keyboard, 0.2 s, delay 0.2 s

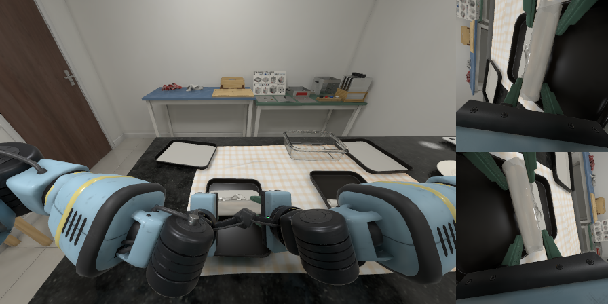R 74 361 250, -28 65 71, -1 -74 67, 38. L -36 361 246, 12 66 74, 1 75 -67, 38. Base. Head 0 35. Camera 397, 0 57 82, 100 0 0

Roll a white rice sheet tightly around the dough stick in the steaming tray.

R> r1 w1 k4 x2 L> r1 w1 k4 x2
